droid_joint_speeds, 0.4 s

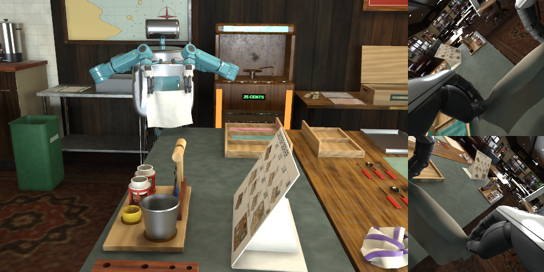R joints 87 28 -62 113 54 -104 67, 500 -92 254, 0 0 -100, 100 5 0, 0, tips 16 39 124, 21 52 125, 5 53 125. L joints 87 30 -62 114 55 -103 67, 498 101 254, 0 0 -100, -100 5 0, 0, tips 17 -42 122, 21 -56 125, 4 -56 124. Torso joints 323. Base. Camera 2501 -142 601, -95 16 -28, 16 99 1

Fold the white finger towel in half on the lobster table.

[0.00, 0.00, 0.00, 0.00, 0.00, 0.00, 0.00, 1.00, 0.000, 0.000, 0.000, 0.000, 0.000, 0.000, 0.000, 0.000, 0.000, 0.00, 0.00, 0.00, 0.00, 0.00, 0.00, 0.00, 1.00, 0.000, 0.000, 0.000, 0.000, 0.000, 0.000, 0.000, 0.000, 0.000, 0.000, -0.003, 0.152, -0.393]
